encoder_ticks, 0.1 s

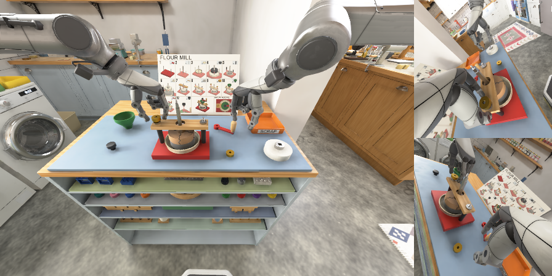R joints 114 74 -86 117 -80 57 -144, 499 -99 153, 0 0 -100, 82 57 0, 27, tips 14 20 134, 16 81 136, 7 47 80, -11 43 71. L joints 116 82 -93 121 129 -51 -17, 534 179 146, 1 1 -100, -29 96 0, 22, tips 14 -24 134, 16 -78 136, 7 -46 80, -11 -43 71. Torso joints 550. Camera 140 2 380, 77 1 -63, 2 -100 0
3346,2886,1066,3381,1133,2701,415,27,14,20,134,16,81,136,7,47,80,-11,43,71,3367,2976,993,3428,3516,1466,1850,22,14,-24,134,16,-78,136,7,-46,80,-11,-43,71,550

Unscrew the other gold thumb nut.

3345,2886,1065,3381,1132,2700,416,28,14,20,134,16,81,136,7,47,79,-11,43,71,3296,2921,1076,3312,3665,1322,1544,22,14,-23,134,16,-78,136,7,-47,80,-11,-43,71,552
